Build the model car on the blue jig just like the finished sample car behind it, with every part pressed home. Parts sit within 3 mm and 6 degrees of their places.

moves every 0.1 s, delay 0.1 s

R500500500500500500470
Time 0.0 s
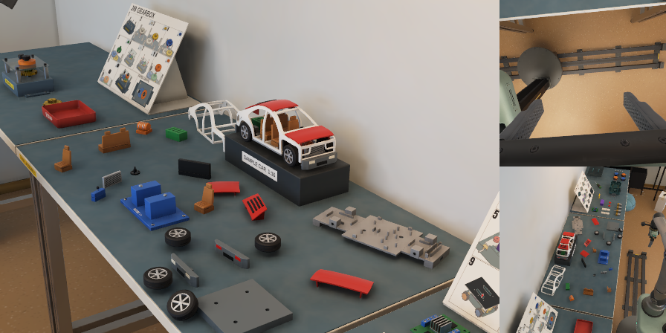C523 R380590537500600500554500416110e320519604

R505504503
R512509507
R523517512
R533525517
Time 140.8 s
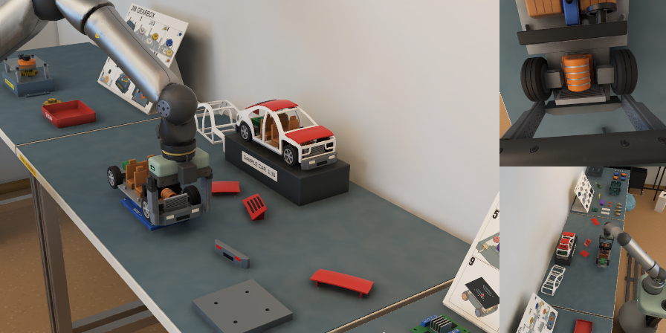C523 R469658551500600498584501554103e403557597

R503474496501506500500e495494499
R509479492501514500500
R516489487500524500500
R521499482500531500507
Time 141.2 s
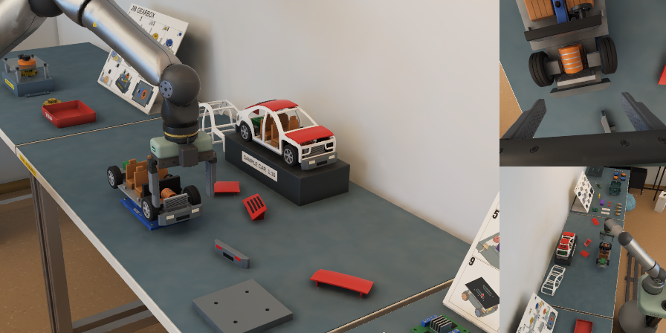C523 R471648549500600499592501539103e401555597

R522505481500535499500
R522508480500536499500e521528490
R523509480500536500500e521531487
R524509480500537500500e519530483
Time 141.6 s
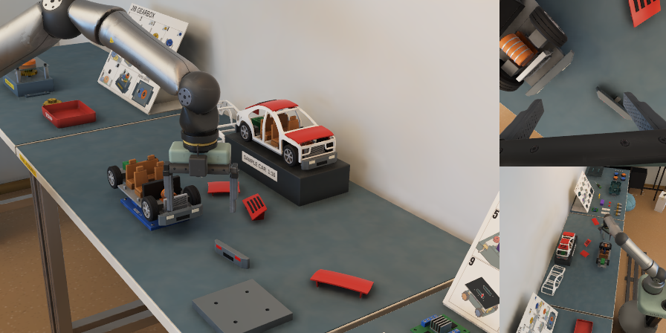C523 R481650540500600499599500487110e410566592

R523508480500537499500e517528480
R520507482500533499500e514525480
R518507484500528499500e511522480
R514505488500521499500e508517483
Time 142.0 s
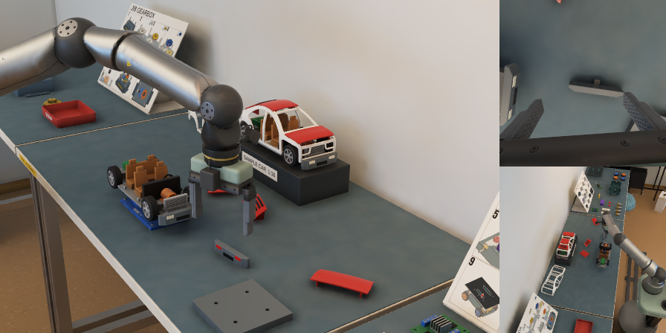C523 R491654532499600499579500439110e417578584

R509503492501514499500e505511488
R505502496500508500500
R502501498500503500500
hold
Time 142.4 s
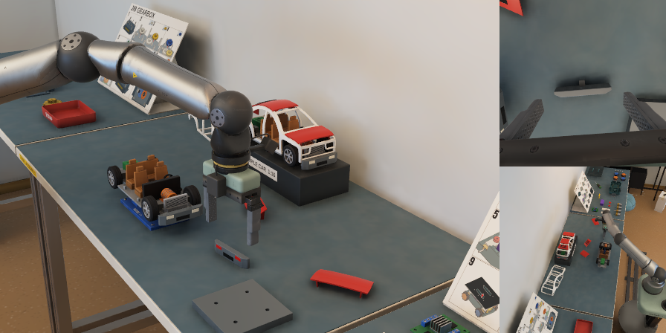C523 R494655529499600500566500425110e420584578

hold
R500500501500500500500
R500505501
R500514500
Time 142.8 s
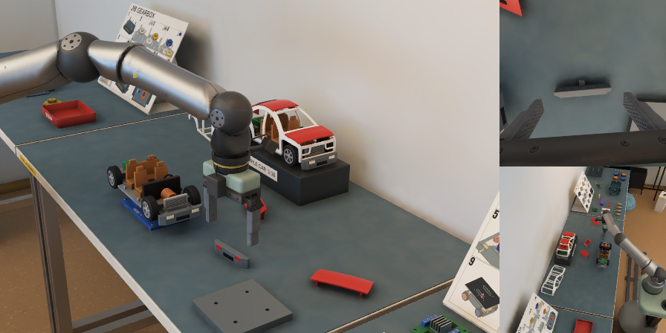C523 R494655529500600500566500424110e420584578

R500521500500499500500
R500523500
R500520500
R500516500
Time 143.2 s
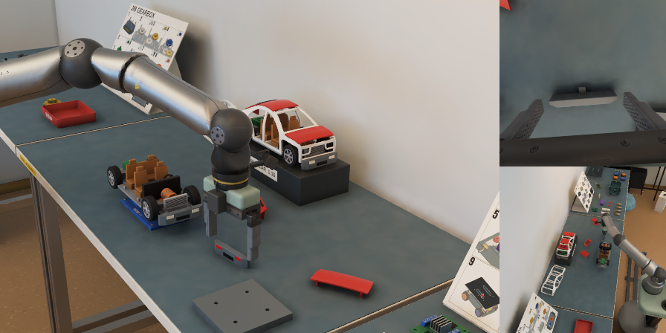C523 R494664529500600500566500425110e421588578

R500510500
R500506500
R500503500
R500502500
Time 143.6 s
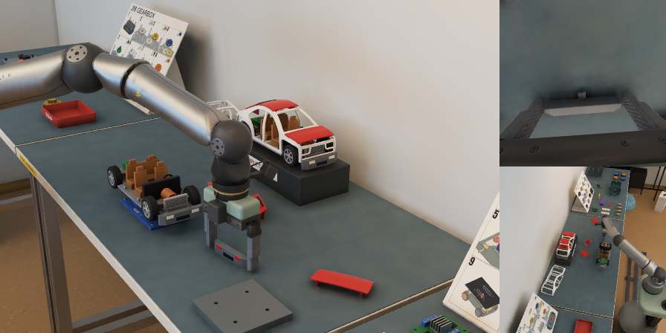C523 R494669529500600500566500425110e421590578

hold
R500500500500500500460
R500500500500500500460
R500500500500500500460
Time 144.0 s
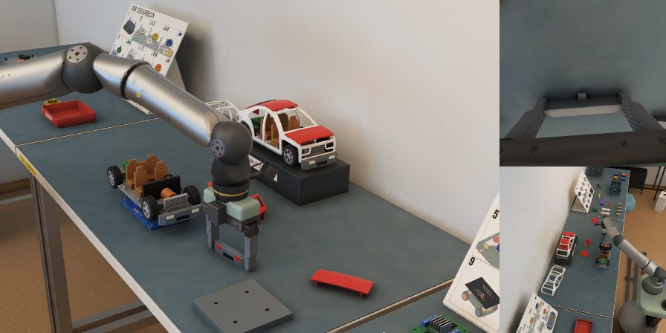C523 R494669529500600500566500425097e421590578

R500500500500500500490
R500500500500500500490
R500500500500500500490
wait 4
R500488500
R499475502500501500500
R493461510500506500500e492478515
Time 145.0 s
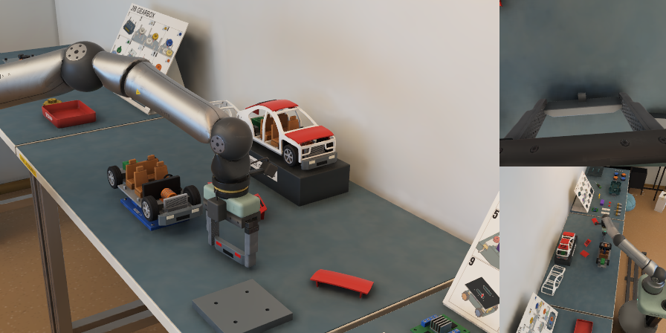C523 R494665529500600500566500425097e421589578

R485454519500511500500e487470528
R476457531500517500500
R469467539500522501500
R465476545500525501500e472471551
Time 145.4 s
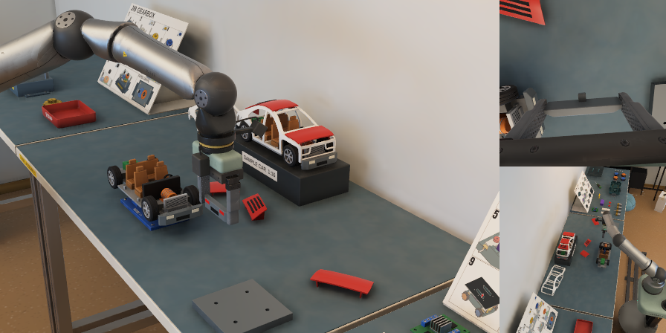C523 R486647539501600500549500413097e415576590

R463481548500527501500e469476552
R463484549500527501500e466479549
R463487549500527501500e464483547
R462491550500528501500e462487546
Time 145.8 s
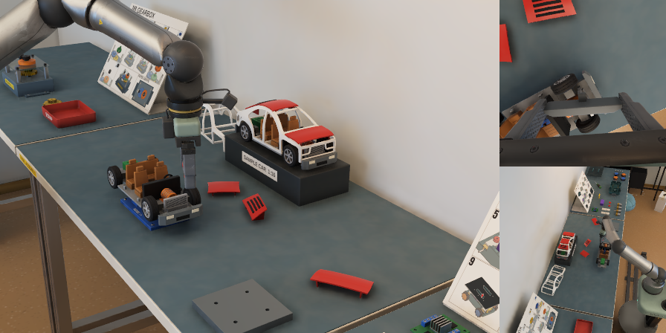C523 R470639560501600500511500401097e401564612

R461494550500528501500e460491544
R461498550500528501500e458496542
R461501550500528501500e457500540
R462503550500528501500e456504538
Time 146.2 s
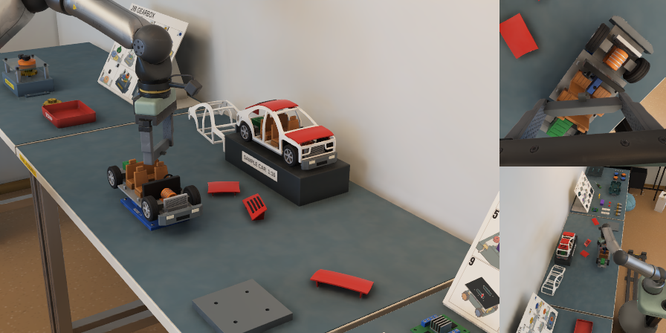C523 R453637582500600500468500405097e383559631

R462506550500528501500e455508536
R462510550500528501500e454513535
R463514547500527501500e454516532
R468521541500524500500e461518526
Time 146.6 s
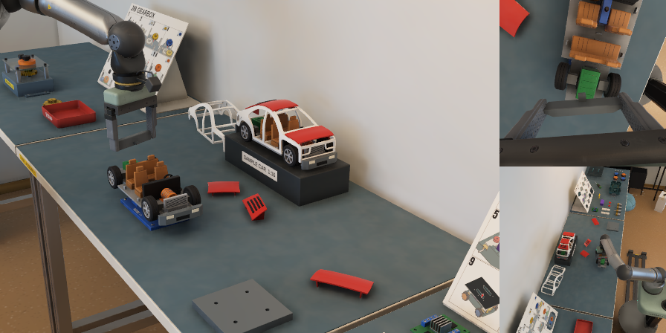C523 R436640604500600500431500427097e363563648

R475528533501519500500e470519521
R486533519501511500500e488519514
R496535505500504501500e503517508
R502527497e510512503
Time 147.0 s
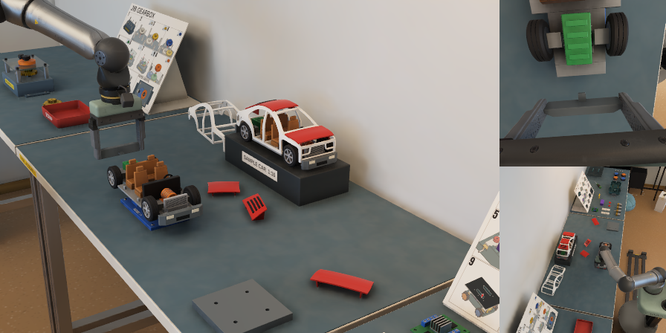C523 R427655616499600500416500446097e351573658

R503517494
R502508496
hold
R500500500
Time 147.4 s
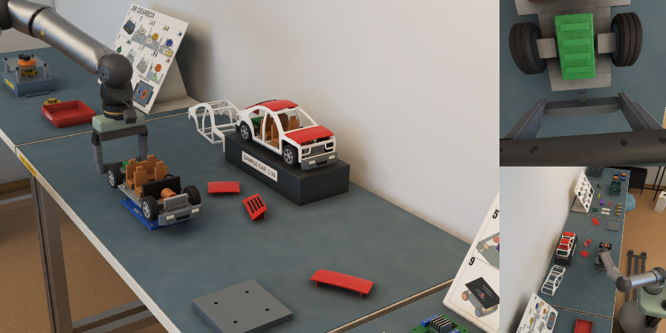C523 R428660614499600500416499446097e354575658

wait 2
R502500497
R504500493
R505500492501500500500
R505500492
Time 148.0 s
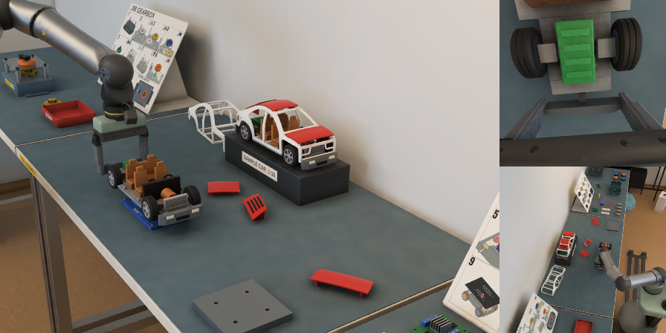C523 R429660612499600500416499446097e356574657

R506500491
R505500493
R503500496
R502500497
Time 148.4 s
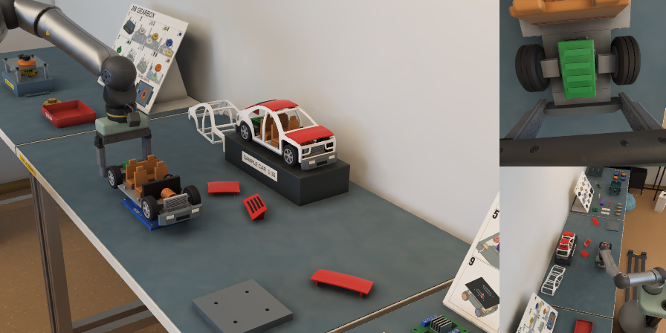C523 R431660610499600501416500446097e359574656

R501500498
R500500500
hold
hold
R500500500500500500510
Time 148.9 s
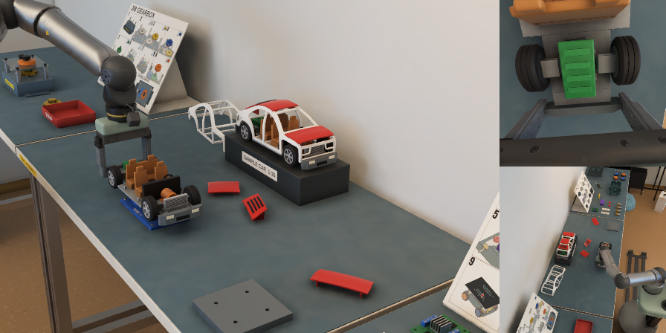C523 R431660610499600501416500446097e359574656

R500500500500500500506
hold
hold
R500495500e499501501
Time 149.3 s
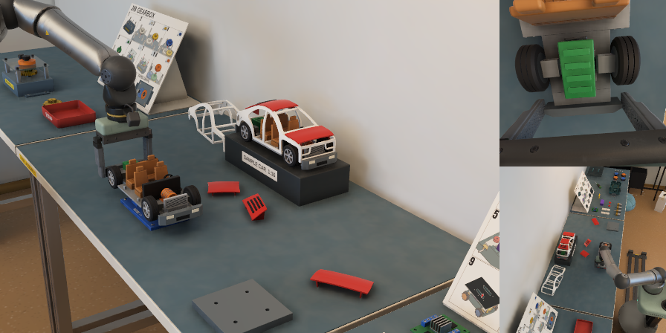C523 R431660610499600501416500446103e358574656

R500486500e497497500
R501479503500499500500e494491498
R504474507500497499500e492488496
R510476519501492497500e489490498
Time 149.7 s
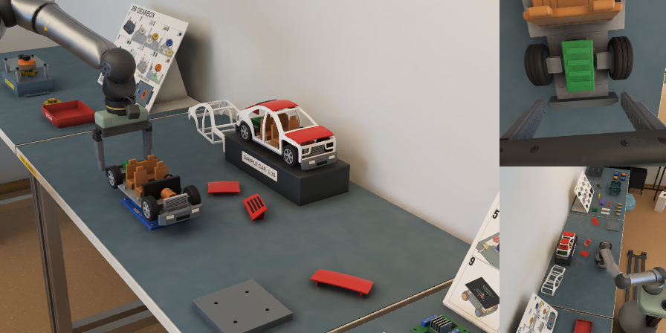C523 R431654610500600501416500445103e357572656

R518481535502485495500e489493500
R523488547502480494488e491497501
R526493552502477493500e493500502
R527496553501477492500e496503503
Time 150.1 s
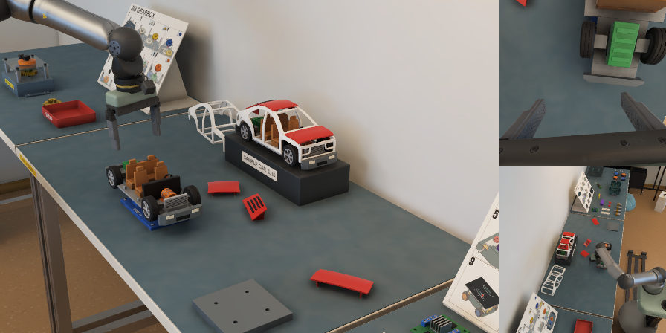C523 R438646625506600503430506429094e353569656

R527497553501477491500e498505503
R527497553500477491500e501507503
R527496553500477490500e504509504
R527497553499477490500e506510504
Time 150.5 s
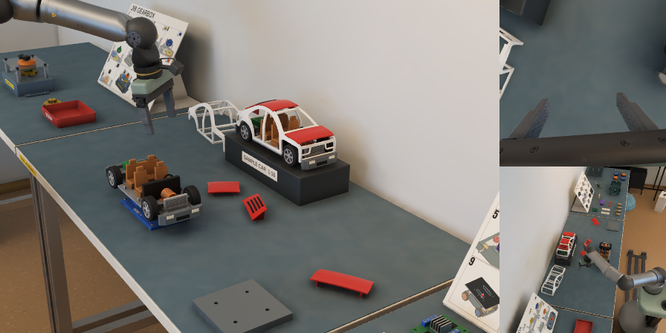C523 R450644648516598508460514409091e352571657

R527497553498477490500e509512503
R527497553498477490500e512514502
R527496554498478489500e514515502
R527497553497479489500e517517501
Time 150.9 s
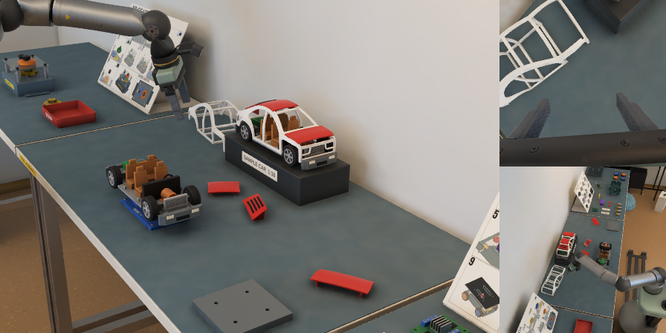C523 R463642675528595513501514401091e358579658

R527497552496479489500e520519500
R524497546496480490500e521520499
R520498539497484491500e521517498
R516498530498488493500
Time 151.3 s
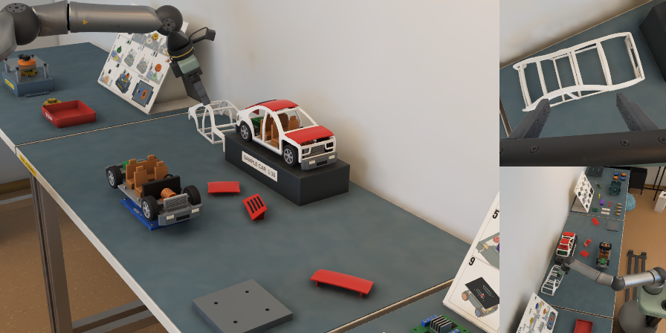C523 R473640694536592517530506405091e365585658

R512499520498492495500
R507500510499495497500
R503500504
hold
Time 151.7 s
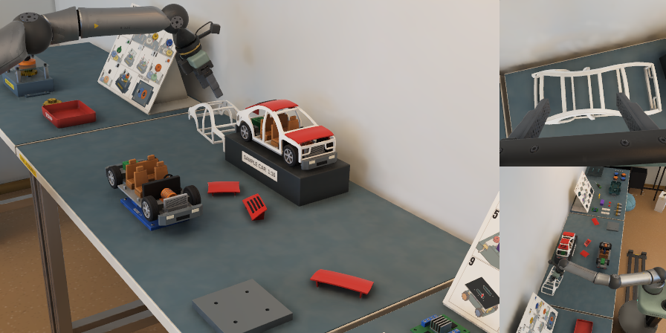C523 R478640704541589519543500410091e371589657

hold
hold
R502509501
R504518502
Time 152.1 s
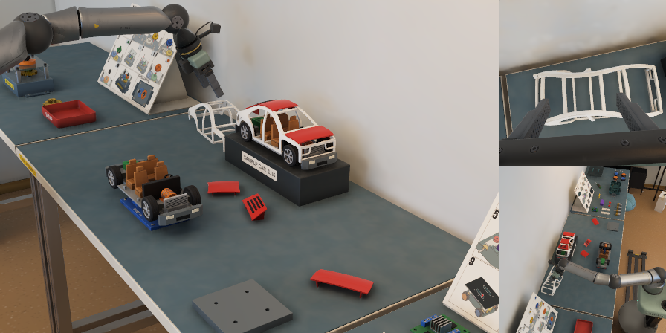C523 R478640704541589520543500410091e371589657

R505523502
R505522502
R504518502
R503513501
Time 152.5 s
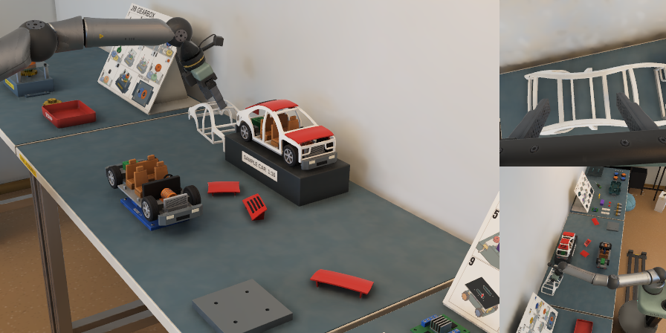C523 R481650705541589519543500410091e374595657

R501508501
R501504500
R501502500
hold
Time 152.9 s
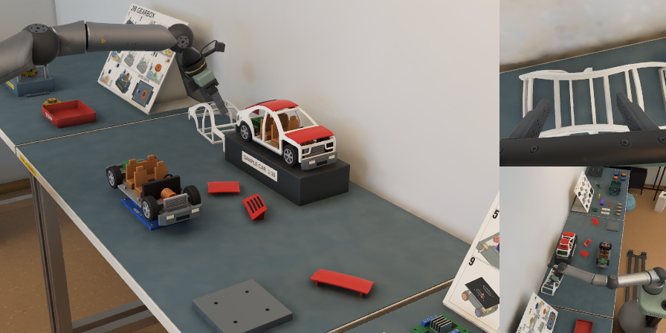C523 R481653706541589519543500410091e375596657

hold
R500500500500500500460
R500500500500500500460
R500500500500500500460
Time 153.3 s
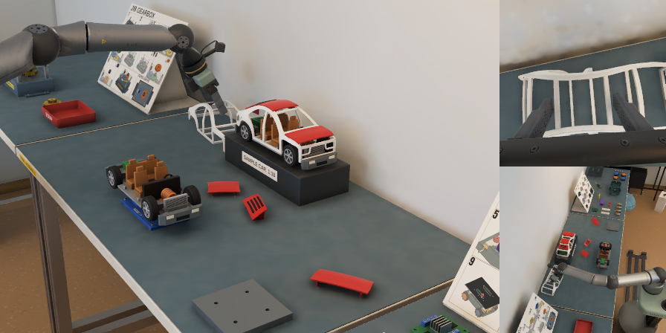C523 R481653706541589520543500410073e375596656

R500500500500500500490
R500500500500500500490
R500500500500500500490
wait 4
R498491500
R494481498e492491503
R481475493
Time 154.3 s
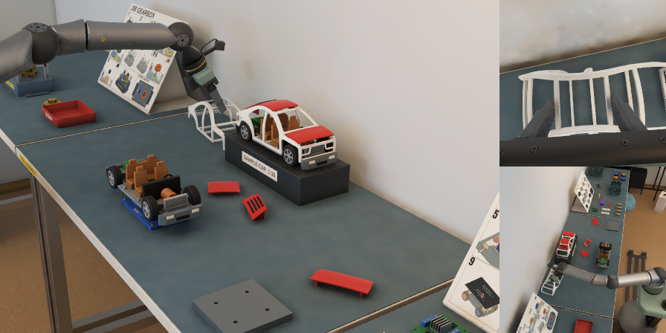C523 R481650706541589520543500410072e374595656

R467476489500499500500
R455481485499498500500
R449487482499498500500e442472509
R446489481499498500500e442473504
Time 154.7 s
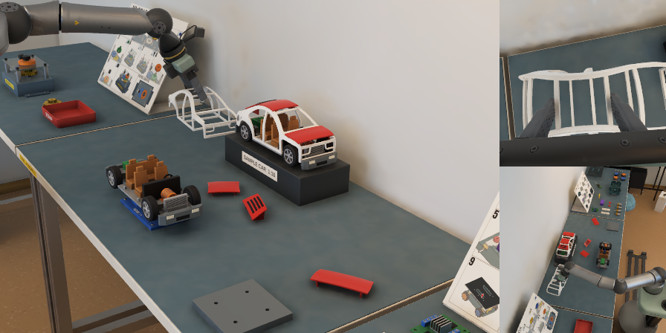C523 R465641700541589521545500411072e358584661

R446490481499498500500e444473499
R447490481499498501500e448475495
R449491482499498501500e451478491
R456493484e458482490
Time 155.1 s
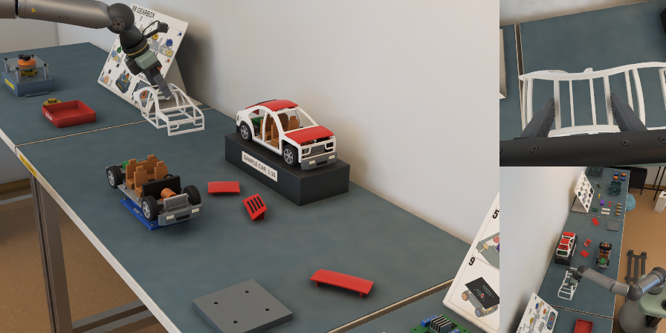C523 R441636692540589522548500412072e333572661

R464494487500499500500e466486490
R475496492500499500500
R484497494
R493499497
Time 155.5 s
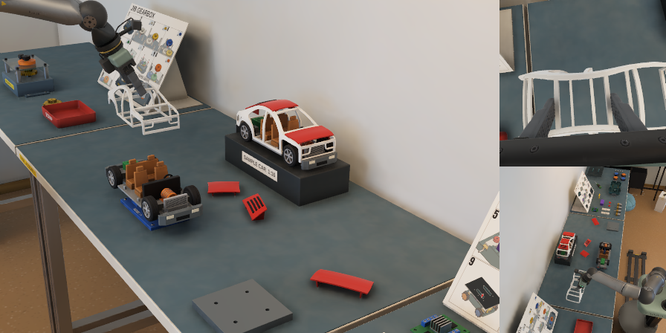C523 R427634687540589523549500413072e316565656

hold
R500500500
hold
hold
B500496500
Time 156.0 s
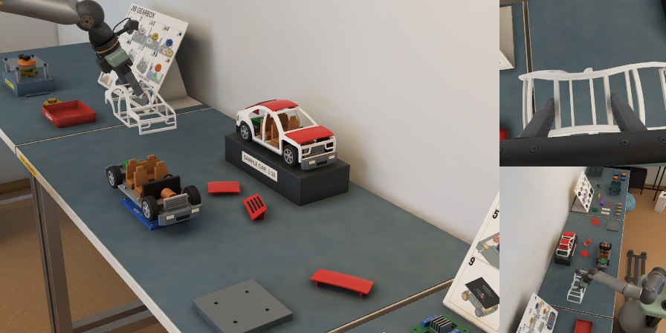C523 R426634686540589522549500413072e316565655

B500487500
B500477500
B500468500
B500459500
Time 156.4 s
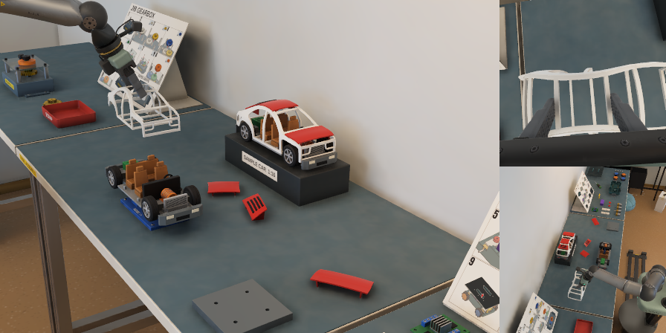C523 R431634679540589522549500413072e321565648

B500452500
B500446499
R500500500500499500500 B499441499
B500437500
